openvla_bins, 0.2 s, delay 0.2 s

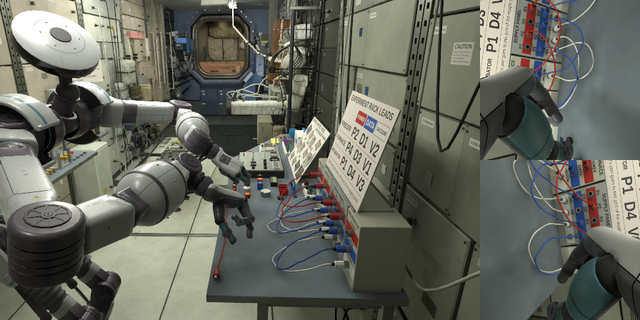R 2 221 976, 32 90 -28, 87 -17 46, 19, tips 22 31 153, 22 86 155, 8 54 93. L 7 90 1366, 40 56 72, -80 -17 58, 18, tips 22 -31 153, 23 -85 155, 8 -54 93. Base. Camera 653, -1 -95 -32

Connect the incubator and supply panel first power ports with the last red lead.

116 141 129 129 155 137 40 128 128 128 128 128 128 128 128 128 116 138 137 128 100 119 39 128 128 128 128 128 128 128 128 128 128 128 128
